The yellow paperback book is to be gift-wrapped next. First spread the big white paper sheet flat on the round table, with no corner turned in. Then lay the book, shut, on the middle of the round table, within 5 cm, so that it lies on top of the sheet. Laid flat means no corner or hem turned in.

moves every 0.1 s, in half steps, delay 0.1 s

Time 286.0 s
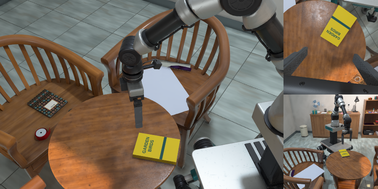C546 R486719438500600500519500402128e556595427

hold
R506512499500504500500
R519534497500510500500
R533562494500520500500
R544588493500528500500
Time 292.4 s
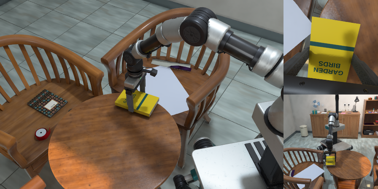C546 R484771498500600500457500410112e539643460

R500512500
hold
hold
hold
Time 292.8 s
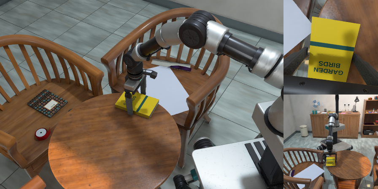C546 R484774499500600500457500410128e538645460

R504478503
R508452507
R519420519
R534408530499500498474
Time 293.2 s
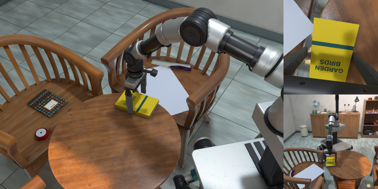C546 R485768500500600500457500410128e540640460

R554420551498500496500
R574444567496498493460
R590472581496498488476
R597490589496498488469
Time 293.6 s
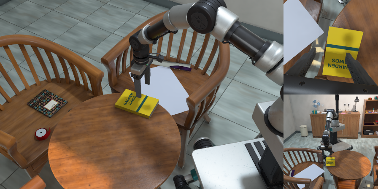C546 R495757509503600498458500409078e546632465

R600506590496498488500
R600520590494498489480
R594544579494498489500
R584568569495498491500
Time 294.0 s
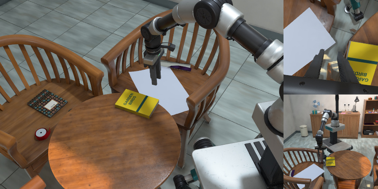C546 R511759524509600496459500409037e552637473

R567596546
R551614527
R534626509
R523630501
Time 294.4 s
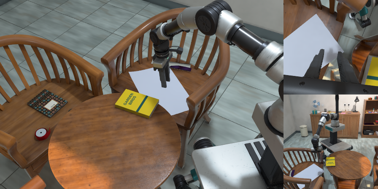C546 R520774529511599494459499409037e554646479

R516628496
R513622495
R512602496
R509578495
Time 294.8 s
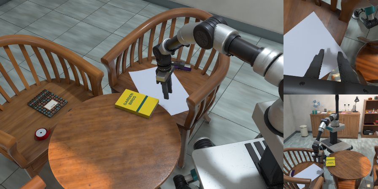C546 R523794529512599494459499409037e554663481

R505546497
R502524499
hold
hold
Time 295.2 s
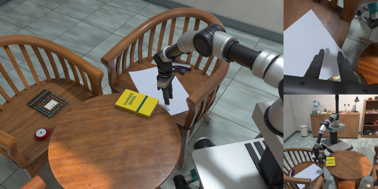C546 R524802528511599495459500409037e555672481

R500500500
hold
R502512499
R504536498
R505564497
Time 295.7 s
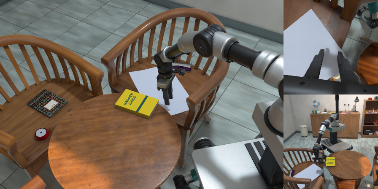C546 R524803528511599495459500409037e555672481

R507582496
R507582496
R506570499
R504556500
